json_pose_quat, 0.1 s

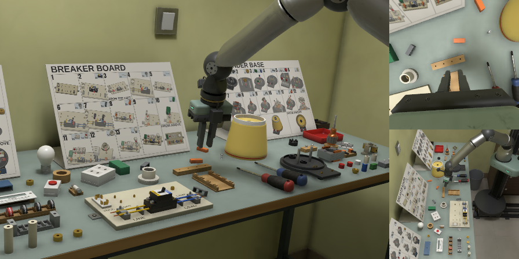R 635 -216 93, 7 -12 -99, -87 -49 0, 18. Camera 601 1122 500, 5 -96 -27, -99 -7 9
{"arm": {"position": [0.635, -0.216, 0.093], "rotation": [0.036, 0.860, -0.505, 0.062], "gripper": 0.018}}

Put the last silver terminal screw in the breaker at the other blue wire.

{"arm": {"position": [0.628, -0.236, 0.090], "rotation": [0.041, 0.819, -0.569, 0.061]}}
